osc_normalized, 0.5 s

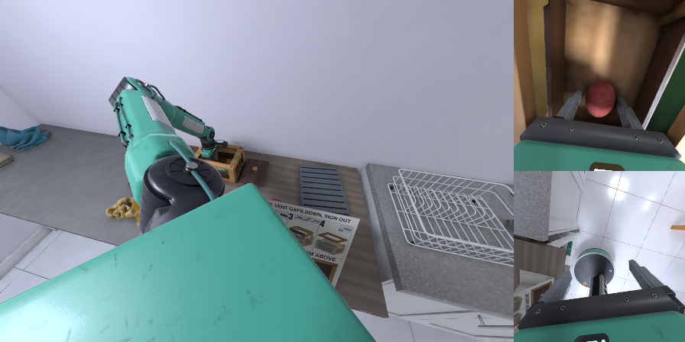R 429 -330 293, 0 0 -100, -34 -94 0, 110. L 253 802 38, 0 0 -100, -73 -68 0, 68. Base. Head 58 48. Camera 95 68 752, 35 57 -75, 85 -53 0

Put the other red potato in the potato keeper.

[0.000, 0.000, 0.000, 0.000, 0.000, 0.000, -1.00, 0.000, -0.013, 0.359, 0.000, 0.000, 0.000, -0.24, 0.000, 0.000, 0.000, 0.000, 0.000]
